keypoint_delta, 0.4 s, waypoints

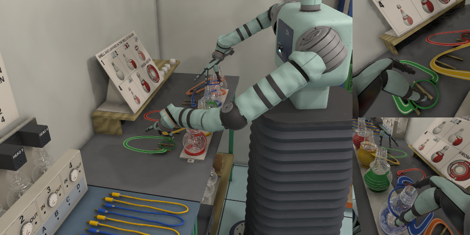R 156 663 1633, 13 93 -35, -96 3 -28, 81, tips 10 2 106, 23 81 107, 4 132 82. L -78 739 1239, 23 91 33, 84 -1 -55, 79, tips 17 -10 107, 22 -74 108, 4 -129 85. Base. Camera 1596, -2 47 88, 100 5 0

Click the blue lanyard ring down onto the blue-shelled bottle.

R500516500496501499505500502t501510501i498496501m500500500 L500500500496500502504500498t500500500i500500500 B500500500
